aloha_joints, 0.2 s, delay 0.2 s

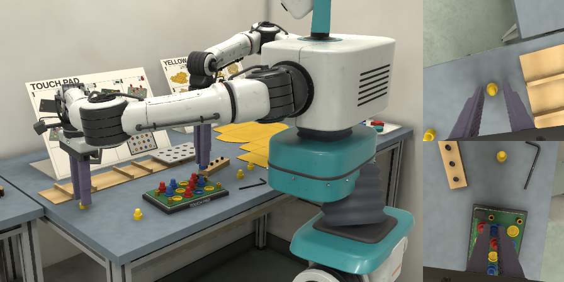R joints 100 -2 -97 94 -80 82 18, 347 87 908, 0 0 -100, -97 23 0, 12. L joints 79 56 -83 84 84 -88 -75, 512 361 848, 0 0 -100, 97 -23 0, 34. Torso joints 328. Base. Camera -446 1027 1354, 60 -74 -30, -78 -63 0
[1.386, 0.970, -1.445, 1.473, 1.468, -1.534, -1.309, 0.26, 1.753, -0.036, -1.695, 1.649, -1.395, 1.430, 0.320, 0.10, 0.328, 0.000, 0.000, 0.000]

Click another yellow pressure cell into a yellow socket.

[1.386, 0.970, -1.445, 1.473, 1.467, -1.535, -1.308, 0.26, 1.729, -0.196, -1.703, 1.562, -1.411, 1.408, 0.394, 0.00, 0.328, 0.000, 0.000, 0.000]
